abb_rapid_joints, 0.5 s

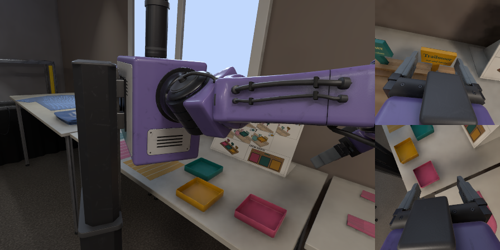R joints 129 70 45 98 -12 -88 -61, 470 -278 246, -11 63 -77, 99 17 0, 94. L joints 87 115 44 128 -56 54 -71, 386 517 96, 85 40 -34, 42 -91 0, 94. Torso joints 783. Base. Camera -112 -601 473, 40 87 -29, 92 -40 8
T_ROB_R: MoveAbsJ [128.8,69.7,44.8,98.5,-12.1,-88.4,-60.5], vmax, fine, tool0;
T_ROB_R: g_MoveTo 94.0;
T_ROB_L: MoveAbsJ [86.7,115.0,44.3,128.1,-56.2,53.7,-71.2], vmax, fine, tool0;
T_ROB_L: g_MoveTo 93.8;
Set_torso [783.0];
Set_base [0.0,0.0,0.0];

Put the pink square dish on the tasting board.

T_ROB_L: MoveAbsJ [85.6,117.4,45.0,130.2,-56.9,53.2,-71.7], vmax, fine, tool0;
